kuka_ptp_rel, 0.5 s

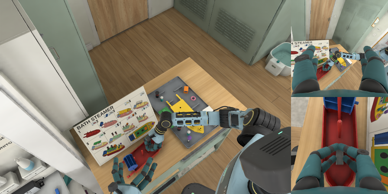R joints 13 29 -31 86 57 -61 39, 478 -131 46, 21 51 -84, 93 -37 0, 0, tips 19 -6 128, 19 3 127, -19 15 131, -19 -14 131. L joints 22 50 -8 131 -73 54 -97, 416 73 493, 25 -95 -18, -87 -30 38, 112, tips 19 66 131, 19 -66 131, -19 -66 131, -19 66 131. Torso joints 850. Base. Camera 254 215 1241, 28 -45 -85, -89 -45 -6

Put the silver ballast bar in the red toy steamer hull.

R: PTP_REL {A1 3.33, A2 -1.76, A3 -3.43, A4 -1.18, A5 -6.63, A6 -4.21, A7 5.52}
